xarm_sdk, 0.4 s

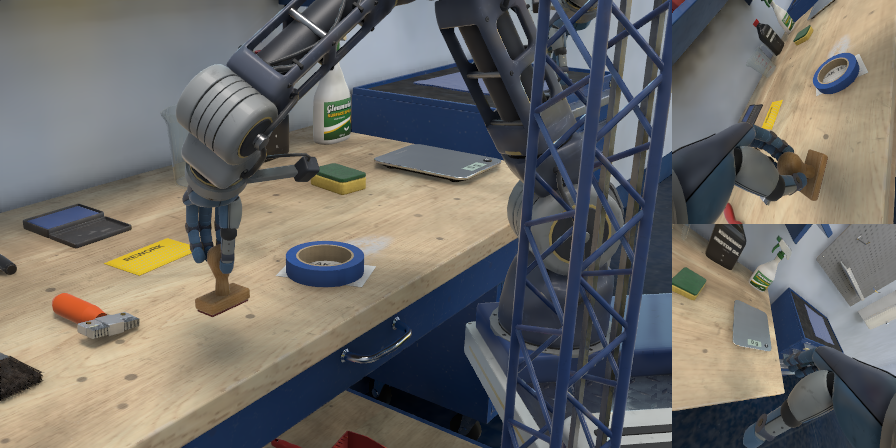R 575 18 239, 0 0 -100, 100 0 0, 81, tips 13 -10 103, 18 89 104, 3 90 105, -11 90 102. L 145 563 113, 0 0 -100, -97 -25 0, 24, tips 13 -21 104, 18 -57 105, 3 -58 105, -11 -52 102. Camera -725 538 469, 93 -11 -34, -12 -99 0
right.set_servo_cartesian([575.4, 17.8, 238.7, -179.9, 0.0, 90.0])
right.set_gripper_position(850)
right.move_thumb(12.5, -10.3, 103.3)
right.move_index(17.8, 89.0, 104.3)
right.move_middle(3.3, 89.6, 105.3)
right.move_ring(-10.6, 89.9, 102.2)
left.set_servo_cartesian([145.0, 562.6, 113.0, -180.0, 0.0, -75.3])
left.set_gripper_position(255)
left.move_thumb(12.8, -20.6, 104.2)
left.move_index(17.8, -57.2, 105.4)
left.move_middle(3.2, -57.5, 105.0)
left.move_ring(-10.6, -51.8, 101.8)

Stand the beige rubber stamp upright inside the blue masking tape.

right.set_servo_cartesian([575.4, 17.9, 238.7, -179.9, 0.0, 90.0])
left.set_servo_cartesian([213.1, 515.3, 114.8, -180.4, -0.4, -86.1])
left.set_gripper_position(100)
left.move_thumb(13.8, -34.6, 101.3)
left.move_index(16.9, -47.2, 103.4)
left.move_middle(3.3, -53.1, 104.0)
left.move_ring(-10.6, -51.7, 101.9)
